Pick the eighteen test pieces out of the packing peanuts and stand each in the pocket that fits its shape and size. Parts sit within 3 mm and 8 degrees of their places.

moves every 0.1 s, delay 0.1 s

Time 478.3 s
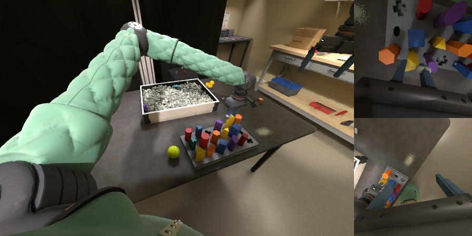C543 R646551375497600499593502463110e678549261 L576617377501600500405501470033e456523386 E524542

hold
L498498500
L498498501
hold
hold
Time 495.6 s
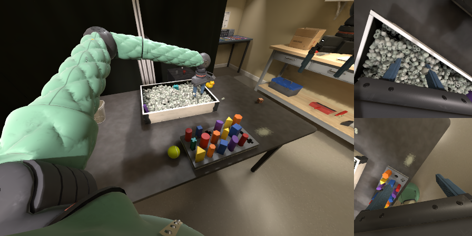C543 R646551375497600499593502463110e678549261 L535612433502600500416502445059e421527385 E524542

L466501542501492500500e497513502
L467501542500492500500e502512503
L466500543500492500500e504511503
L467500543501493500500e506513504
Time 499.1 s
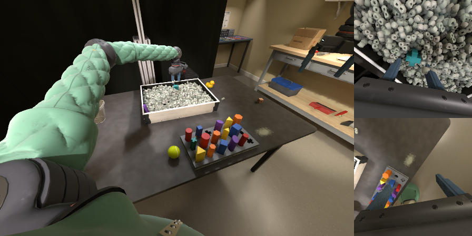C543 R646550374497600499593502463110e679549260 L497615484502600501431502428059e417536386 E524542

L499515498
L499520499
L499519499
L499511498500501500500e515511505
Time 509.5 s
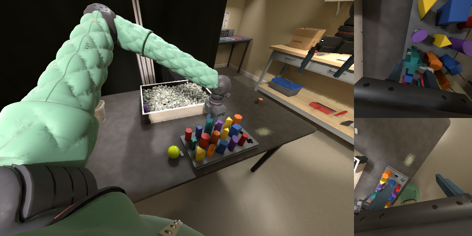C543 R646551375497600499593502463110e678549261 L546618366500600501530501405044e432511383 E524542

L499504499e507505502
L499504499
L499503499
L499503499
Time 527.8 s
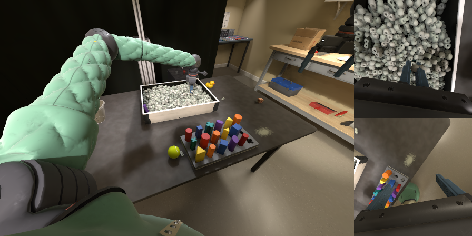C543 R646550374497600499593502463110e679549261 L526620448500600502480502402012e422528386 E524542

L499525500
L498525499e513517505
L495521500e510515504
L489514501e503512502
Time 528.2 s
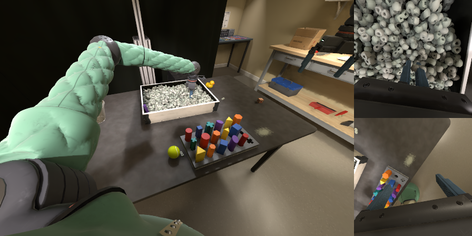C543 R646551374497600499593502463110e678549260 L526631448500600501480501402012e423534387 E524542

L481507501
L477502502
L475500503
L475499503
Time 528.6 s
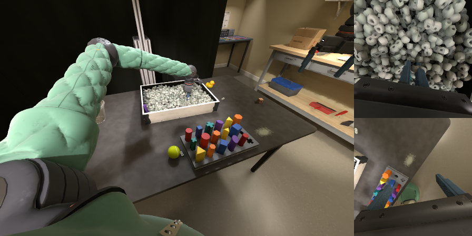C543 R646550374497600499593502463110e678549260 L520635449500600502480502402012e418535387 E524542

L476499503e492506499
L476499503e493504499
L476499503e493505499
L476498503e493505499
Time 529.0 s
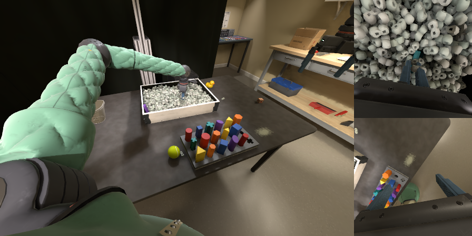C543 R646550374497600499593502463110e679549261 L510635451500600502480502402012e411536385 E524542

L475497503
L477494503
L479491502
L487484501
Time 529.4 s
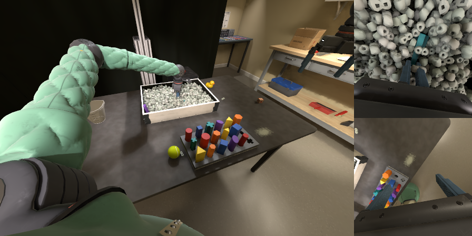C543 R646550374497600499593502463110e679549261 L500635453501600502480502402012e403536383 E524542

L493478500500500500518e504495501
L499474500
L503472500500500501540
L514471500501500504540
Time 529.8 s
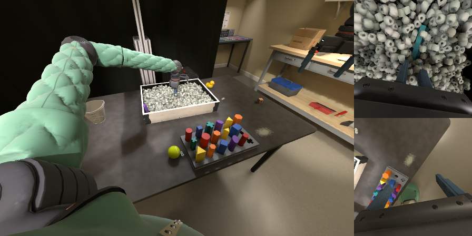C543 R647550375497600499593502463110e679549261 L497627453501600502480502402030e400532381 E524542

L527473501501500507539e543486511
L538479501501500510500
L542485500501500510500
L536491498501500507500
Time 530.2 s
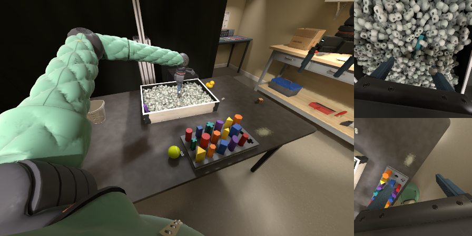C543 R647550375497600499593502463110e679549261 L506617454492600503480501402090e412526383 E524542

L525493498501500503500
L512496499
hold
hold
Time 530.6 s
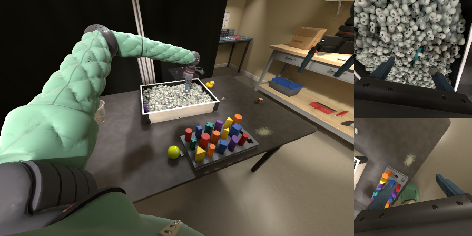C543 R646551374497600499593502463110e678549260 L517615454486599504480501402090e423525385 E524542

hold
hold
L499498499
hold
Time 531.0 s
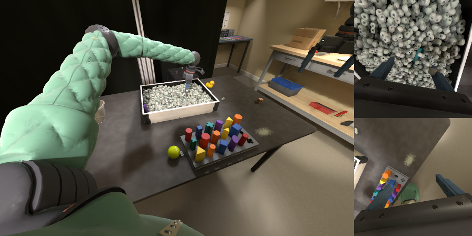C543 R646550374497600499593502463110e678549260 L517615454486599504480501402090e423525385 E524542

L499497498
hold
hold
hold
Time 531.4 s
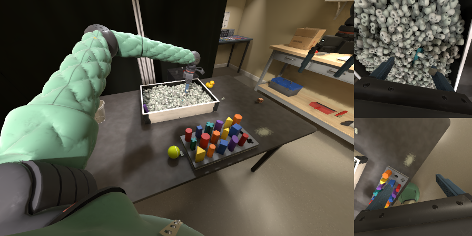C543 R646551374497600499593502463110e678549260 L517614454486599504480501402090e423525385 E524542

hold
hold
hold
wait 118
L496500497500501499460e506504502
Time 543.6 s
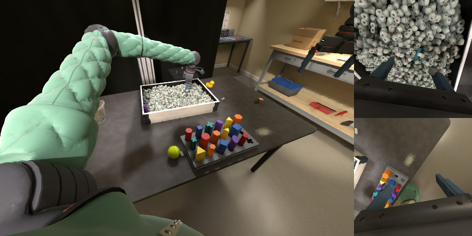C543 R646551374497600499593502463110e678549260 L517614454486599504480501402090e423525385 E524542

L493502494500502497460
L489505491499504492460
L487507489498505489460
L488507490498504491460
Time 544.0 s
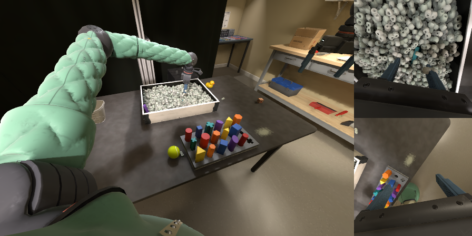C543 R646551374497600499593503463110e678549261 L514616451493600503476502403052e417525385 E524542

L491506493498503494462
L496510496
L498517498e508511504
L500522499
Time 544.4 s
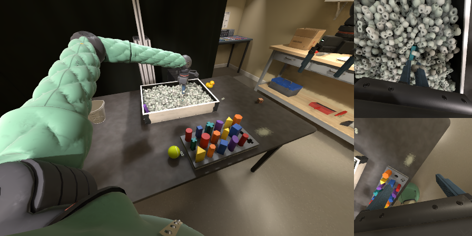C543 R647550375497600499593502463110e679549261 L512621449501600501473501404012e409529383 E524542

L499524500
L498524500
L496522499
L489514500e504512503
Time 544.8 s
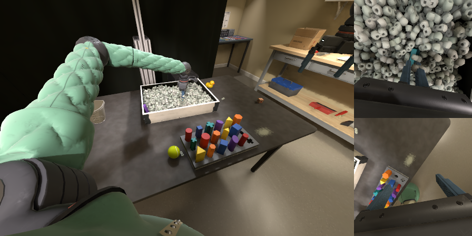C543 R646550374497600499593502463110e678549261 L511631449500600501473501404012e410534384 E524542

L481508502e497507500
L477502504
L476499505
L476499505
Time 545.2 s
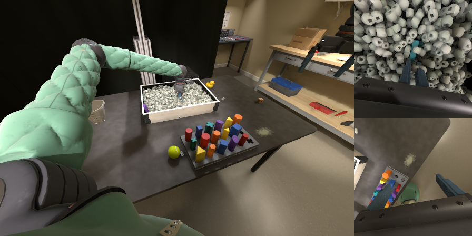C543 R646550374497600499593502463110e679549261 L504635451500600501473501404012e406535384 E524542

L476500505
L477500505e495505499
L478498505e496503499
L478497505e496504499
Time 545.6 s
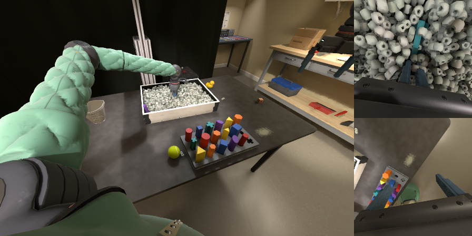C543 R646551375497600499593502463110e679549260 L494636453500600501473501404012e400537381 E524542

L477497505e494505498
L477495505
L479491504
L486484502
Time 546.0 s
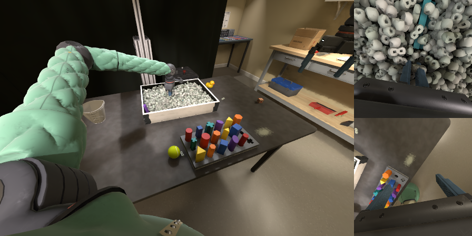C543 R647550375497600499593502463110e679549261 L485634456501600501473501404012e394537379 E524542

L493477501501500500518
L500473500e506491501
L503471499500500501540
L515470498501500504540
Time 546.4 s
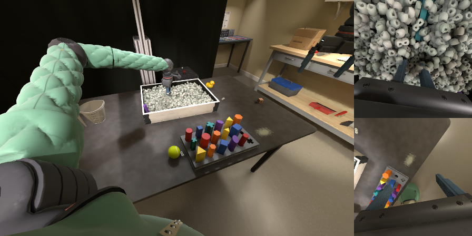C543 R647550375497600499593502463110e679549261 L482626457501600502473502404040e390534377 E524542

L527472497502500507539
L538479498502500509500e550486516
L541487498502500509500e556489517
L535492498501500507500
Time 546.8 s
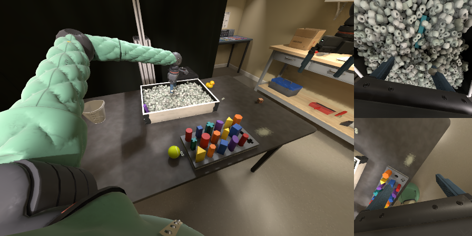C543 R647550375497600499593502463110e679549261 L494616456491599504473501404090e400527380 E524542

L523494497501500504500
L511495497
L503497498
hold
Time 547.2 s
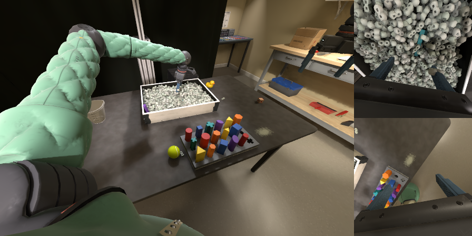C543 R646550374497600499593502463110e678549260 L502614456486599505473501404090e411524383 E524542

hold
hold
hold
hold
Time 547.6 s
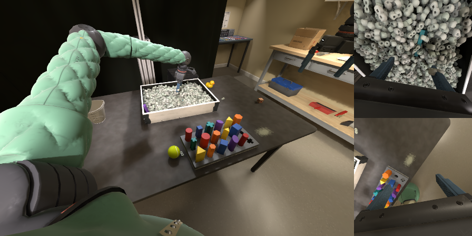C543 R646550375497600499593502463110e679549261 L503614456486599505473501404090e411524383 E524542

hold
hold
hold
hold
hold
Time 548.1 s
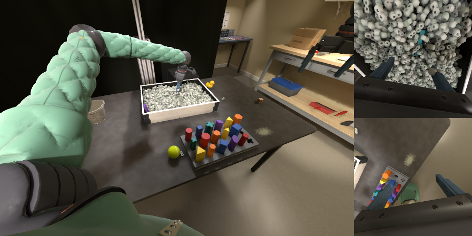C543 R646550374497600499593502463110e679549261 L503614456486599505473501404090e411524383 E524542

hold
hold
hold
hold
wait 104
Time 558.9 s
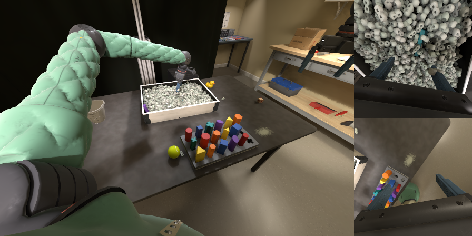C543 R646550374497600499593502463110e679549261 L503614456486599505473501404090e411524383 E524542

hold
hold
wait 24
L495499499500500499460
L490501499499500497460
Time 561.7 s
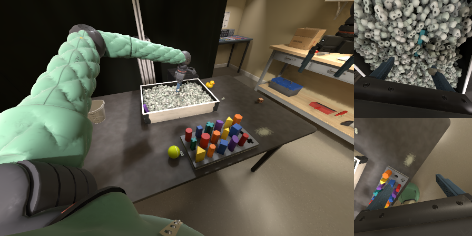C543 R646550374497600499593502463110e679549261 L503614456486599505473501404090e411524383 E524542

L486502499498500493460
L485503500498500489478
L486503500497500487500
L487504500496500485500e479518496
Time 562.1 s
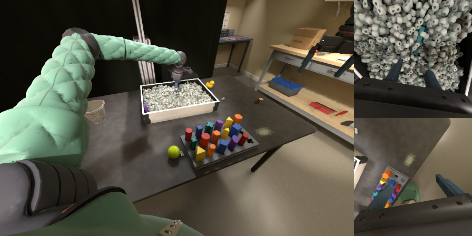C543 R646550374497600499593502463110e678549261 L498616456495600503473502404047e403527381 E524542

L489503500496500485500
L488503499497500485500
L490504498497500485500
L490505499496500484500
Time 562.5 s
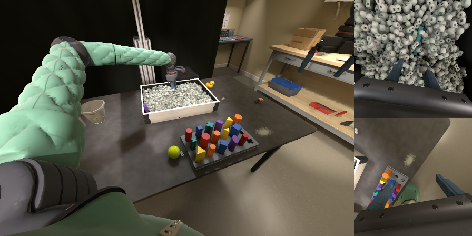C543 R647550375497600499593502463110e679549261 L493618456516599498473502404047e391534378 E524542

L492505499496500485500
L492507498496500485500
L495510497497500485500e490523497
L498515496497500487500e495523499
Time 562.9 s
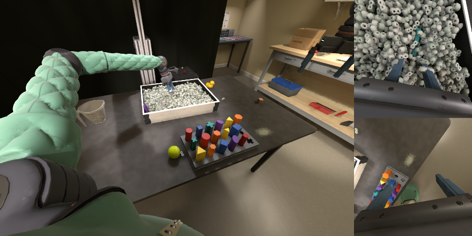C543 R647550375497600499593502463110e679549261 L490621456537593492473503404047e381543374 E524542

L505521495498500491500e505519504
L512527494499500496500
L515526494500500498500
L513523495
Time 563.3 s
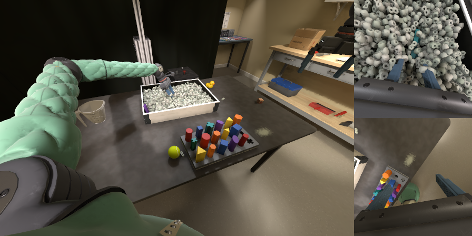C543 R647551375497600499593502463110e679550261 L492631455549587489474503404047e380550373 E524542

L511519495
L510517496
L509513497e516506509
L508512498
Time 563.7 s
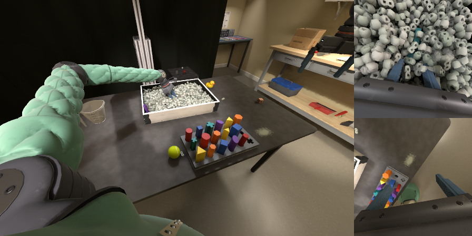C543 R647550375497600499593502463110e679549261 L496640453550586489474503404047e382554375 E524542

L508509498
L506507499
L504504499
hold
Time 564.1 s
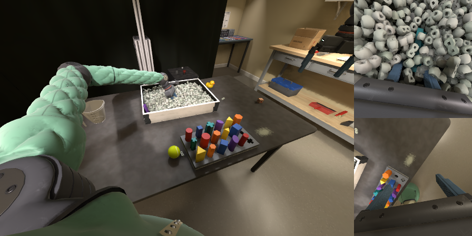C543 R647550375497600499593502463110e679549261 L499645453549586489474503404047e385555377 E524542

hold
L500497498500500500466
hold
L500498499
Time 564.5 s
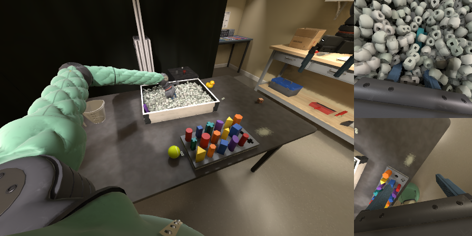C543 R647550375497600499593502463110e679549261 L500645453549586489474503404044e386556377 E524542

hold
hold
hold
hold
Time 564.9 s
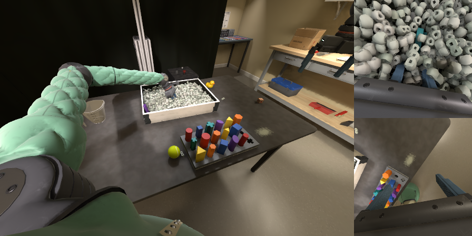C543 R647550375497600499593502463110e679549261 L499645453550586489474503404036e386556377 E524542

hold
L501499499
hold
hold
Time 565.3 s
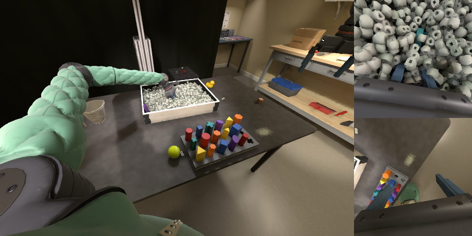C543 R647550375497600499593502463110e679549261 L500645453550586489474503404036e386556377 E524542

L501499498
hold
hold
hold
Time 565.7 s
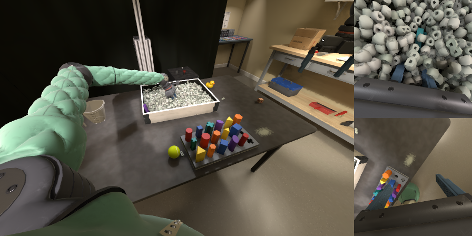C543 R647550375497600499593502463110e679549261 L500645453550586489474503404036e386556377 E524542

hold
L500493499
L499487499
L496476500
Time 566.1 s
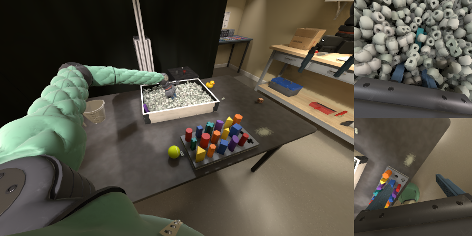C543 R647550375497600499593502463110e679549261 L500644453549586489474503404036e386556377 E524542

Re497503506 L493469500501500502500e502488501
L492466501502500508500e509479504
L494468500504500515500e517472507
L498471500505500520500
